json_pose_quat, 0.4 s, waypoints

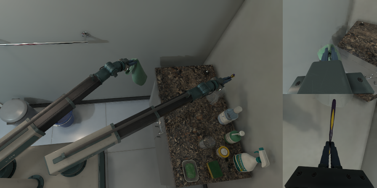R 439 -1136 1135, 36 -91 -21, 93 37 0, 5. L 661 -555 1066, 55 -66 -51, -77 -64 0, 9. Camera -75 -443 2075, 43 -12 -90, -12 -99 7
{"right": {"position": [0.439, -1.136, 1.135], "rotation": [0.518, 0.438, 0.644, -0.354], "gripper": 0.005}, "left": {"position": [0.661, -0.555, 1.066], "rotation": [0.208, 0.787, -0.369, 0.449], "gripper": 0.009}}

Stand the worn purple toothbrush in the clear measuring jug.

{"right": {"position": [0.439, -1.136, 1.059], "rotation": [0.518, 0.437, 0.644, -0.354], "gripper": 0.000}, "left": {"position": [0.661, -0.555, 0.990], "rotation": [0.207, 0.787, -0.367, 0.450], "gripper": 0.004}}
